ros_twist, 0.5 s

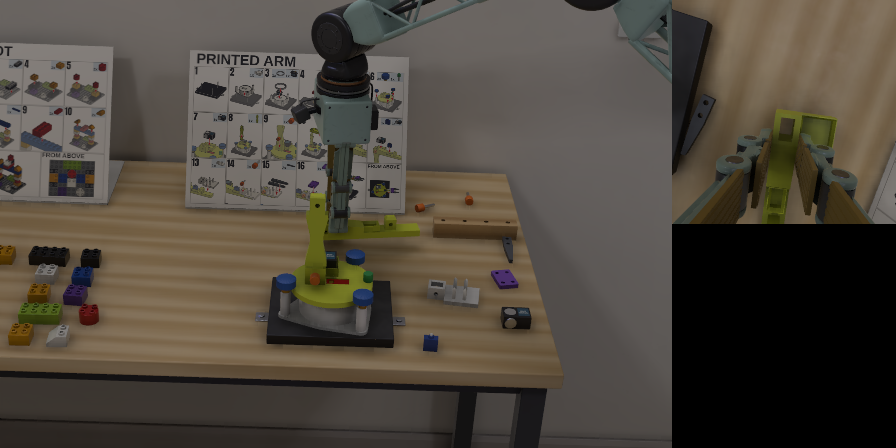R 815 -586 874, 1 0 -100, 16 -99 0, 26. Base. Camera 836 1162 1813, -1 -88 -48, -100 -1 4

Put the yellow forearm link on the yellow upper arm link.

twist: {linear: {x: 0.005, y: 0.103, z: 0.209}, angular: {x: -0.02, y: 0.01, z: -0.07}}
gripper: {position: 0.012}
cmd_vel: {linear: {x: 0.000, y: 0.000}, angular: {z: 0.000}}
